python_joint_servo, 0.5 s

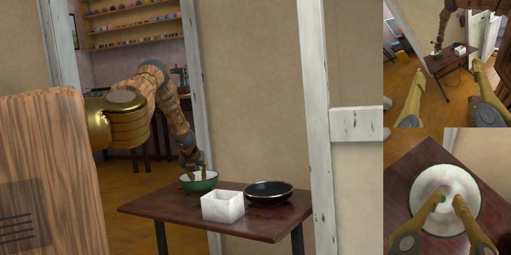R joints 112 23 -15 74 120 -5 65, 597 -544 637, 54 -29 -79, -48 -88 0, 25. L joints 143 55 29 139 58 -21 37, 338 62 900, 15 -96 -22, -99 -16 3, 100. Torso joints 181. Camera -825 -139 1045, 95 -27 -15, -29 -95 -12
right.servo_j([1.954, 0.403, -0.268, 1.292, 2.094, -0.081, 1.140])
right.gripper.move(0.025)
left.servo_j([2.496, 0.952, 0.509, 2.433, 1.005, -0.371, 0.653])
left.gripper.move(0.100)
torso.move(0.181)

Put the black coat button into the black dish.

right.servo_j([2.093, 0.048, -0.589, 1.812, 2.413, -0.330, 1.220])
right.gripper.move(0.021)
left.servo_j([2.495, 0.952, 0.510, 2.433, 1.006, -0.370, 0.653])
